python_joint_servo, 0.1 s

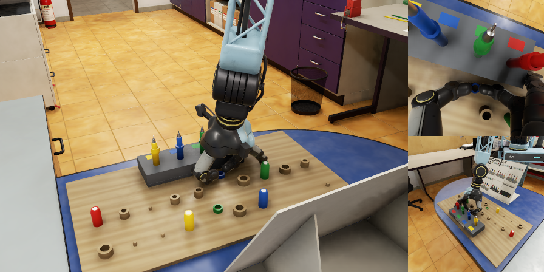R joints 27 49 -2 116 42 -3 43, 625 -321 17, 24 -19 -95, -41 -91 8, 13, tips 0 -21 158, 30 106 171, 0 16 160, -30 113 166. Torso joints 530. Camera 254 378 566, 44 -75 -49, -87 -49 -3
arm.servo_j([0.470, 0.850, -0.027, 2.026, 0.733, -0.059, 0.759])
arm.gripper.move(0.013)
arm.move_thumb(0.000, -0.021, 0.158)
arm.move_index(0.030, 0.106, 0.171)
arm.move_middle(0.000, 0.016, 0.160)
arm.move_ring(-0.030, 0.113, 0.166)
torso.move(0.530)

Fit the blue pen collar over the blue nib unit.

arm.servo_j([0.491, 0.847, -0.005, 2.028, 0.725, -0.057, 0.756])
arm.gripper.move(0.000)
arm.move_thumb(0.000, -0.018, 0.157)
arm.move_index(0.030, 0.100, 0.174)
arm.move_middle(0.000, 0.012, 0.158)
arm.move_ring(-0.030, 0.106, 0.171)
